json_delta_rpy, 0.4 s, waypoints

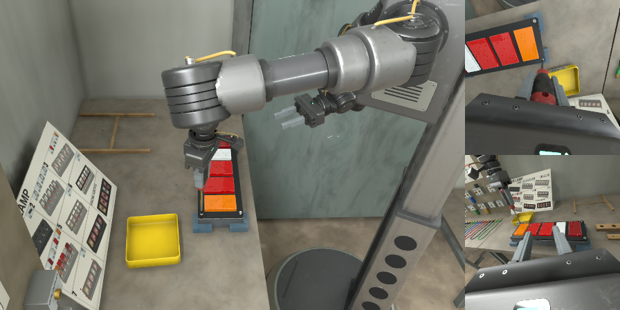R 333 -16 200, 69 69 -20, 71 -71 0, 41. L 437 314 195, 0 0 -100, -6 100 0, 32. Base. Camera 94 1015 967, 27 -70 -66, -91 -40 6

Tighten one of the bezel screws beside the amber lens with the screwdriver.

{"right": {"position": {"x": 1.6, "y": 0.7, "z": 0.1}, "rotation": {"roll": -0.5, "pitch": 0.6, "yaw": -0.2}}, "left": {"position": {"x": 0.4, "y": 0.7, "z": -4.2}, "rotation": {"roll": -0.1, "pitch": 0.2, "yaw": -47.4}, "grip": 0.00}, "base": {"forward": -0.1, "left": 0.0, "turn_left": -0.1}}
